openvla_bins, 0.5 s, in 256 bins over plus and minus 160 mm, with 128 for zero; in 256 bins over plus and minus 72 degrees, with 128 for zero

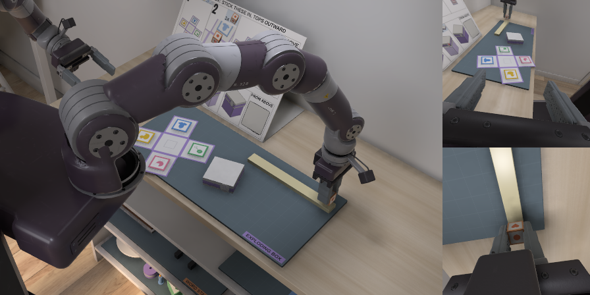R 251 109 1287, -2 72 69, 67 -50 54, 25. L -331 -183 1454, 75 64 -16, -60 54 -59, 94. Base. Camera 1816, 1 -72 -69

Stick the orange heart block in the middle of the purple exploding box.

66 88 137 128 123 122 1 128 128 128 128 128 128 255 128 128 128
